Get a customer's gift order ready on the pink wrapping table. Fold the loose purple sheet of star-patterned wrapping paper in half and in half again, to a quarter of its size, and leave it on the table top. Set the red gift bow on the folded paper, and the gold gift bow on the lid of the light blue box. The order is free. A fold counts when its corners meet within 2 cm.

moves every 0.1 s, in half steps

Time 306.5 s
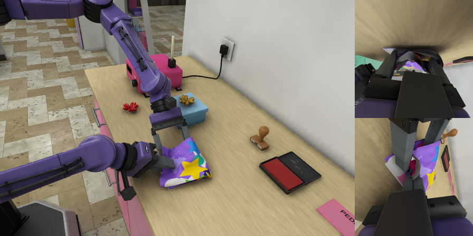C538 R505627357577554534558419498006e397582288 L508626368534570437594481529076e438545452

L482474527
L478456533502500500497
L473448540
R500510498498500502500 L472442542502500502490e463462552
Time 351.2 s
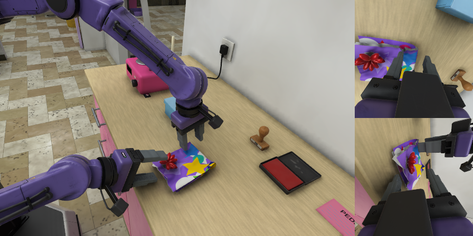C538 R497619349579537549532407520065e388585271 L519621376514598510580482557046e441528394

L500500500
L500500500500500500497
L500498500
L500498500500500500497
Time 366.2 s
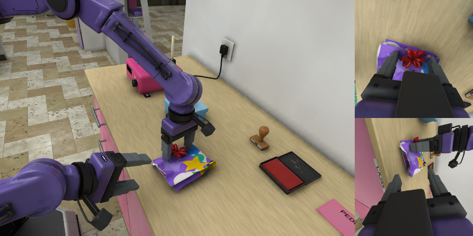C538 R487611337567547557536412531065e388563253 L509627370500600500577500564073e441529394

hold
hold
hold
L498502500
L498502500502500498497
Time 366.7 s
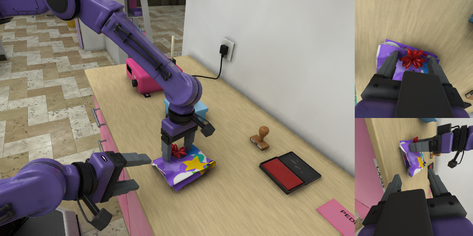C538 R487611337567547557536412531065e388563253 L509627370500600500577500564073e441529394

L498504500502500498509
L498502500502500500497
L498502500500500500500
L498500500500500500497
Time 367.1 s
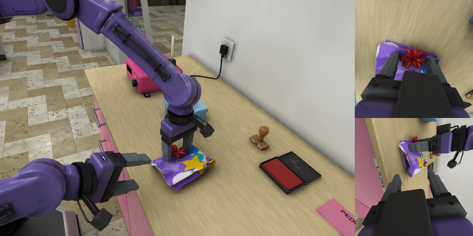C538 R487611337567547557536412531065e388563253 L508628370500600500577499564064e441529393

hold
L500498500500500500497
hold
L500500500500500500497
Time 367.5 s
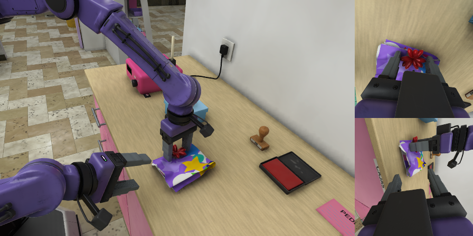C538 R487611337567547557536412531065e388563253 L508627370500600500577499564060e441529393

hold
hold
hold
L500488500500500500497
L502476500498500502496
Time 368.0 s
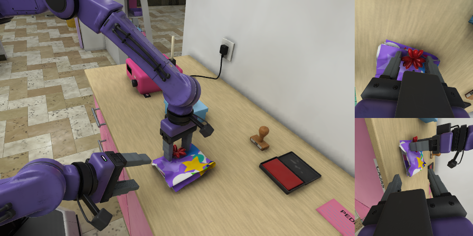C538 R487611337567547557536412531065e388563253 L508627370501600500577499564057e441528393

L502460500498500502509
L500450500500500500497
L495446493500500500496
L488450488
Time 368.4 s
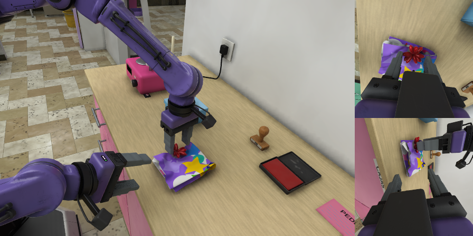C538 R487611337567547557536412531065e388563253 L508619369500600500577500564052e440524394

L490464487500500500497
hold
L497494496500500500497
hold
